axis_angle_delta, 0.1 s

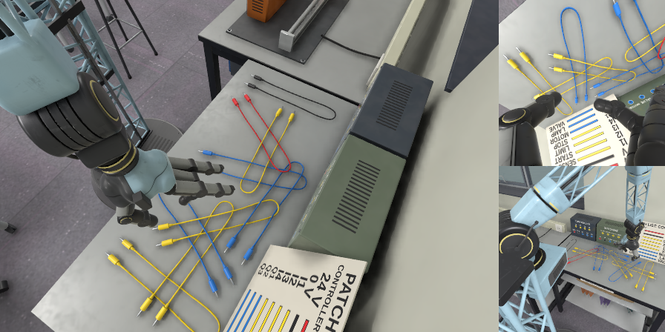R 608 -361 181, 24 -2 -97, 66 74 15, 56, tips 0 -49 175, 30 123 158, 0 30 161, -30 123 158. Camera 811 -469 712, -15 44 -89, 93 37 3

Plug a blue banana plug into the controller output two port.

position: 2.6 2.4 -5.1; rotation: -0.11 -0.37 -0.92 5.1; gripper: 4.0; thumb: 0.0 1.2 -1.5; index: 0.0 0.2 -0.1; middle: 0.0 -0.6 -0.1; ring: 0.0 0.2 -0.1
